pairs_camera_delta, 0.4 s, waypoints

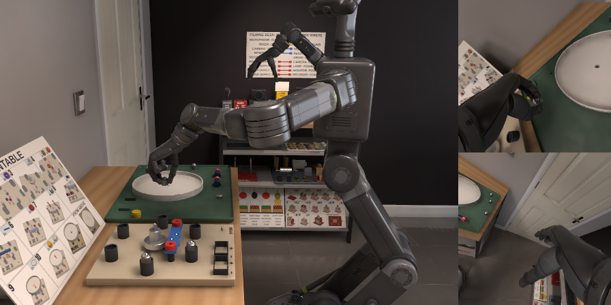R 148 -318 1691, -1 96 28, -97 -8 23, 96, tips 15 -12 123, 21 106 124, 4 106 125, -13 107 122, -28 104 102. L -198 82 1198, 0 96 28, 100 3 -8, 13, tips 15 -32 125, 24 -61 126, 7 -60 125, -10 -43 56, -22 -42 51. Base. Camera 524, 1 -96 -28

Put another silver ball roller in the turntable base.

R: position x=+0 y=+0 z=+0 | L: position x=-25 y=+24 z=-94 rotation rx=+0.1 ry=+2.1 rz=+1.0 grip=-13 thumb thumb_x=+3 thumb_y=-17 thumb_z=-5 index index_x=-2 index_y=+10 index_z=-3 middle middle_x=+0 middle_y=+7 middle_z=-3 ring ring_x=+0 ring_y=+1 ring_z=+1 little little_x=+1 little_y=+1 little_z=+0 | base forward=+0 left=+0 turn_left=+0.0
